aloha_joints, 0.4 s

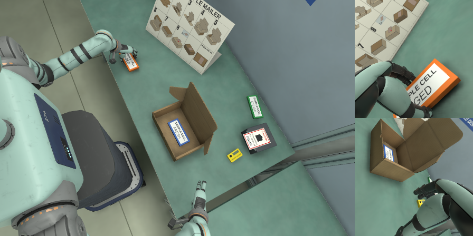R joints -3 36 11 116 88 -89 -14, 382 -333 140, 17 0 -98, 69 71 12, 81, tips 13 -10 103, 18 89 104, 3 90 105. L joints -4 23 13 101 48 -75 16, 395 409 22, -1 0 -100, -100 -6 1, 51, tips 13 -7 105, 18 -70 106, 3 -70 105. Torso joints 390. Base. Camera 231 -233 971, 25 24 -94, 89 -44 12
[-0.067, 0.395, 0.221, 1.757, 0.837, -1.311, 0.271, 0.63, 0.013, -0.007, 0.105, 0.018, -0.070, 0.106, 0.003, -0.070, 0.105, -0.059, 0.631, 0.196, 2.028, 1.540, -1.547, -0.236, 1.00, 0.013, -0.010, 0.103, 0.018, 0.089, 0.104, 0.003, 0.090, 0.105, 0.390, 0.000, 0.000, 0.000]

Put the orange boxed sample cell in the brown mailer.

[-0.057, 0.440, 0.254, 1.939, 0.973, -1.528, 0.369, 0.44, 0.014, -0.028, 0.102, 0.018, -0.057, 0.104, 0.003, -0.062, 0.104, -0.059, 0.631, 0.197, 2.028, 1.540, -1.547, -0.236, 1.00, 0.013, -0.010, 0.103, 0.018, 0.089, 0.104, 0.003, 0.090, 0.105, 0.390, 0.000, 0.000, 0.000]
